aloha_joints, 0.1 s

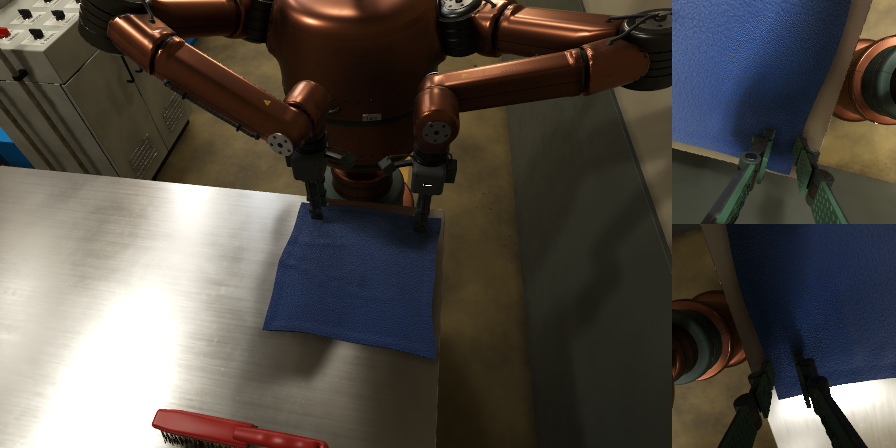R joints 117 47 -104 112 -71 63 -10, 426 -34 24, 0 0 -100, 100 0 0, 28. L joints 94 76 -82 143 96 -78 -4, 432 197 24, 1 0 -100, -100 0 -1, 28. Torso joints 331. Camera 1038 165 759, -60 -16 -78, -18 98 -6
[1.641, 1.329, -1.429, 2.497, 1.672, -1.359, -0.069, 0.20, 2.040, 0.817, -1.823, 1.956, -1.241, 1.105, -0.178, 0.21, 0.331]

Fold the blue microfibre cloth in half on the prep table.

[1.632, 1.315, -1.435, 2.467, 1.670, -1.357, -0.088, 0.13, 2.028, 0.812, -1.827, 1.935, -1.244, 1.104, -0.195, 0.13, 0.330]
